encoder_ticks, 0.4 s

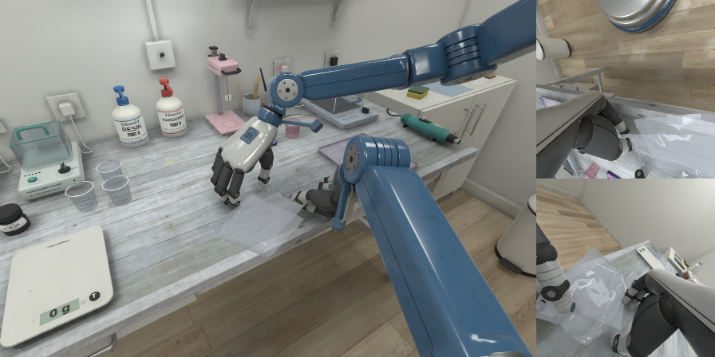R joints 30 45 -42 85 74 -52 -45, 736 -313 21, 8 -3 -100, 52 85 1, 68, tips 20 22 176, 30 111 178, 6 111 178, -18 112 173, -39 115 155. L joints 31 0 -70 88 -159 64 71, 597 -301 34, 80 -37 -47, 59 33 74, 0, tips 19 -54 178, 24 -72 178, 9 -63 92, -14 -60 82, -31 -59 74. Torso joints 503. Camera 546 229 507, 19 -77 -61, -97 -25 0
2390,2565,1565,3014,2895,1461,1540,68,20,22,176,30,111,178,6,111,178,-18,112,173,-39,115,155,2396,2048,1246,3049,239,2771,2856,0,19,-54,178,24,-72,178,9,-63,92,-14,-60,82,-31,-59,74,503

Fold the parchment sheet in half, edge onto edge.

2388,2564,1562,3010,2891,1463,1540,68,22,21,177,30,111,178,6,111,178,-18,112,173,-39,114,155,2427,2066,1214,3043,266,2747,2879,0,22,-64,175,25,-65,176,9,-63,92,-15,-60,82,-30,-59,74,503
